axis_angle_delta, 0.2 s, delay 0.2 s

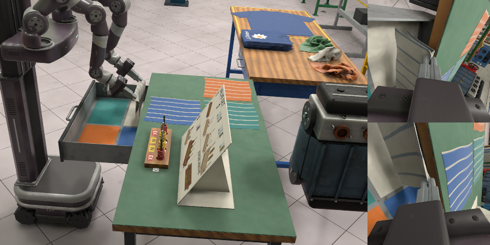R 460 -82 835, 77 13 -62, 63 -4 78, 2. L 459 125 836, 78 -5 -62, 62 5 78, 2. Base. Camera 743 -1823 1732, -1 86 -51, 100 5 6

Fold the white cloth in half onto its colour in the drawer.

right position: 0.2 0.1 -1.5; rotation: -0.23 -0.95 -0.20 8.1; gripper: 0.0
left position: 0.1 -0.1 -1.6; rotation: 0.20 -0.97 0.12 7.8; gripper: 0.0
base: 0.0 0.0 0.0
